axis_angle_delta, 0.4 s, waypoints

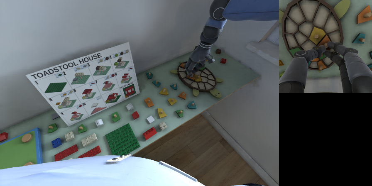R 738 -186 57, -1 0 -100, -57 82 0, 0, tips 0 -11 176, 15 14 179, -15 6 176. Base. Camera 127 11 611, 56 13 -82, 22 -97 0

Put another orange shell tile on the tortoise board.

position: 0.1 0.1 -0.2; rotation: 0.91 0.24 -0.33 1.5; thumb: 0.0 0.7 -0.3; index: 0.0 -1.0 -0.4; middle: 0.0 0.0 0.0
